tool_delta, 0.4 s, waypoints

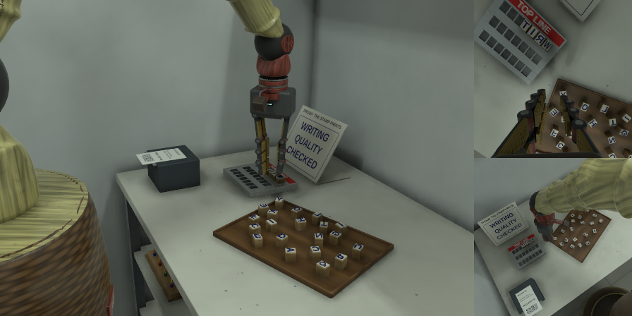R 78 425 1028, 0 100 1, 93 0 -37, 24. Base. Camera 531, 0 37 93, 100 0 0

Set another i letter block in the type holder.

R413530508500499556500 B500500500
